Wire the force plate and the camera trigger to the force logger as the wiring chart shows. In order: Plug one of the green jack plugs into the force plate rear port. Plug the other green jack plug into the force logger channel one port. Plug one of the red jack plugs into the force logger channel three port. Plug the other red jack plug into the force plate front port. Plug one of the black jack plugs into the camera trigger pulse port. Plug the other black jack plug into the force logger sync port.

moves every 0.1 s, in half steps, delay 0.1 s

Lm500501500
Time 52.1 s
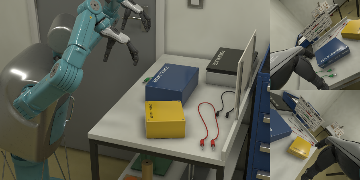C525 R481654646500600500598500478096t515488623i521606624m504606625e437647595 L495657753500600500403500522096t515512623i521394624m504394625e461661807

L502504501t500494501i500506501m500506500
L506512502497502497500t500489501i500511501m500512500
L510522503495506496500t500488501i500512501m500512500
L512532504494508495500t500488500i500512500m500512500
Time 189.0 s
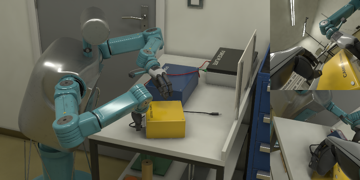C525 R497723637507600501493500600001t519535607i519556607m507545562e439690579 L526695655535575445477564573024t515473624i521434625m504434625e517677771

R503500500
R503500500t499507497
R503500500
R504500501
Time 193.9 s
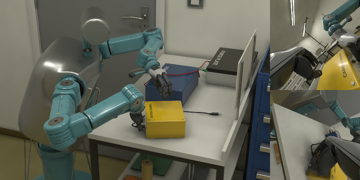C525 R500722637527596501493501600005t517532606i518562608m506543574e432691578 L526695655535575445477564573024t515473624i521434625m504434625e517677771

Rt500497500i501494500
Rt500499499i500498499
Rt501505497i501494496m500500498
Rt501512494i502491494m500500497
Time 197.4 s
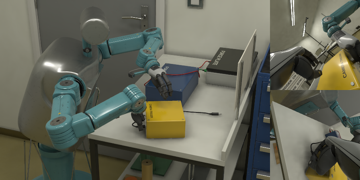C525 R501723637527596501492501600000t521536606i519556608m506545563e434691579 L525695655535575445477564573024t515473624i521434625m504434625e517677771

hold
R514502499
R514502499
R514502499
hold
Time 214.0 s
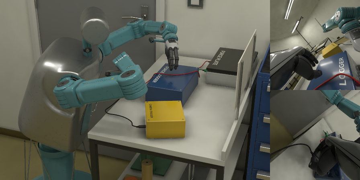C525 R498723713519598492539500592002t518534607i519556607m507545563e492668622 L536693721502586449483550585024t515473624i521434625m504434625e498681825

R511500496500500503500
R511502496500500503500e496500492
R509502495502500504500e495500491
R509500495
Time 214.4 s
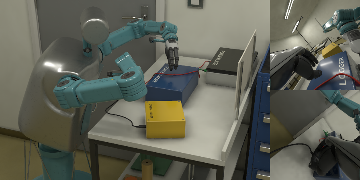C525 R500723713518598493538500592002t518534607i519556607m507545563e492669621 L536693721502586449483550585024t515473624i521434625m504434625e498681825

hold
R503500500
hold
hold
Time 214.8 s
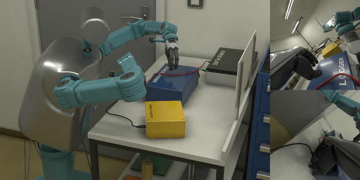C525 R502723712516598493539500592002t518534607i519556607m507545563e491669620 L536693721502586449483550585024t515473624i521434625m504434625e498681825

hold
R501500498
hold
R503500500
R503500500
R504500498
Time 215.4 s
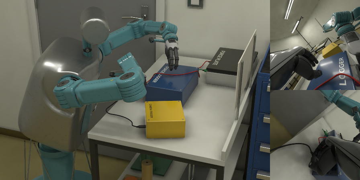C525 R502723712516598493539500592002t518534607i519556607m507545563e491669620 L536693721502586449483550585024t515473624i521434625m504434625e498681825

R504500498
R504500498
R506498499
R507500498
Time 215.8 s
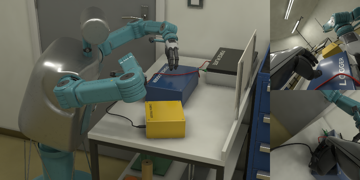C525 R503723712516598493539500592002t518534607i519556607m507545563e491669620 L536693721502586449483550585024t515473624i521434625m504434625e498681825

R505500497
R505500497t499504498
R505500497t499505498i501495497
R508500496t499506498i501494497
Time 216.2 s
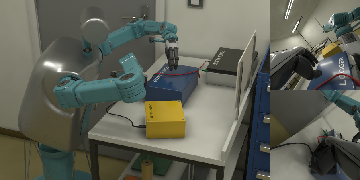C525 R504723711516598493538500592002t519534607i519556607m507545563e491670619 L536693721502586449483550585024t515473624i521434625m504434625e498681825

R508502496t499507497i501493496
R507500498t500508497m500500499
R507500498t500508496i501492495
R508500496500500500500
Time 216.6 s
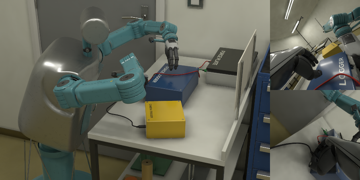C525 R504723711516598493538500592001t518535606i519556607m507545563e491670619 L536693721502586449483550585024t515473624i521434625m504434625e498681825

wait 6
R508500496
hold
R509500495
hold
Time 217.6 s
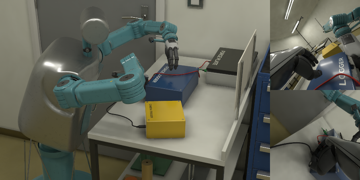C525 R505723711516598493538500593001t519535606i519556607m507545562e491670618 L536693721502586449483550585024t515473624i521434625m504434625e498681825

R511502496
R511502496
hold
R509500495
Rt498507497
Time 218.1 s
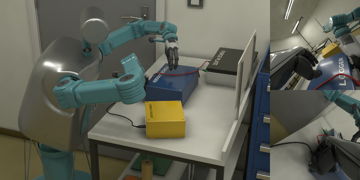C525 R505723711516598493538500593001t519535606i519556607m507545562e491670618 L536693721502586449483550585024t515473624i521434625m504434625e498681825

hold
hold
R504500498t499504499i501495498
R500500500t501500500i500499500
R497500500t500499500i500501500
